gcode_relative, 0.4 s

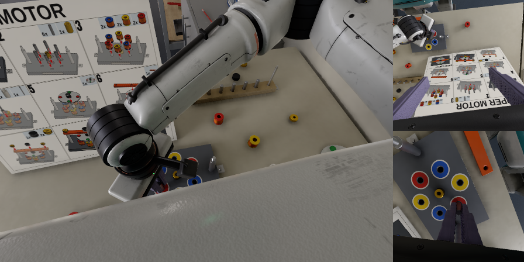R 259 50 56, 0 0 -100, -79 61 0, 11. L 397 190 475, 0 0 -100, 0 100 0, 128. Base. Head -14 60. Camera 135 -16 508, 49 -12 -87, -24 -97 0

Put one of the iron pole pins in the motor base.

T1 G91 G1 X-0.8 Y0.8 Z-8.8 A0.0 B0.0 C0.0 S0.0
